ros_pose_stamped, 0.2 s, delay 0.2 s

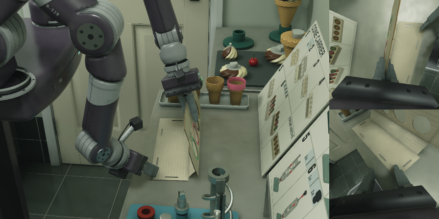R 320 -60 19, 37 61 -70, 86 -51 2, 53. L 437 61 99, 29 -24 -93, -96 -2 -29, 6. Base. Camera 491 -1043 777, -10 85 -51, 99 10 -3
right_pose: {position: {x: 0.3198, y: -0.0601, z: 0.0192}, orientation: {x: -0.799, y: -0.462, z: -0.338, w: 0.183}}
right_gripper: {position: 0.0528}
left_pose: {position: {x: 0.4370, y: 0.0613, z: 0.0986}, orientation: {x: -0.688, y: 0.700, z: -0.191, w: 0.018}}
left_gripper: {position: 0.0056}
base: {forward: 0.0000, left: 0.0000, turn_left: 0.000}

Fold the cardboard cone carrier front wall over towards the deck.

right_pose: {position: {x: 0.3180, y: -0.0592, z: 0.0139}, orientation: {x: -0.804, y: -0.459, z: -0.328, w: 0.189}}
left_pose: {position: {x: 0.4343, y: 0.0604, z: 0.0770}, orientation: {x: -0.667, y: 0.693, z: -0.259, w: 0.093}}
left_gripper: {position: 0.0004}
base: {forward: 0.0000, left: -0.0001, turn_left: 0.000}
